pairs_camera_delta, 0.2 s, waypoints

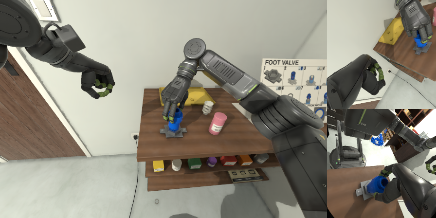R 45 22 413, -3 79 61, -63 45 -63, 50, tips 15 13 124, 24 79 125, 7 79 126, -10 40 59, -21 40 54. L -189 -40 352, -4 79 61, -38 55 -74, 0, tips 17 -40 106, 19 -50 107, 7 -44 67, -10 -42 59, -21 -41 54. Base. Head -8 22. Camera 1203, 4 -79 -61

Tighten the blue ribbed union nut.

R: position x=+1 y=+1 z=+1 rotation rx=-0.2 ry=+4.5 rz=+3.4 grip=-14 thumb thumb_x=+1 thumb_y=+21 thumb_z=-3 index index_x=-1 index_y=-10 index_z=-1 middle middle_x=-1 middle_y=-10 middle_z=-3 ring ring_x=+0 ring_y=+1 ring_z=-3 little little_x=+0 little_y=+0 little_z=+0 | L: position x=+0 y=+0 z=+0 rotation rx=-0.4 ry=+0.0 rz=+0.0 thumb thumb_x=+0 thumb_y=-3 thumb_z=-2 index index_x=+0 index_y=+2 index_z=-1 middle middle_x=+0 middle_y=+0 middle_z=+0 ring ring_x=+0 ring_y=+1 ring_z=+0 little little_x=+0 little_y=+0 little_z=+0
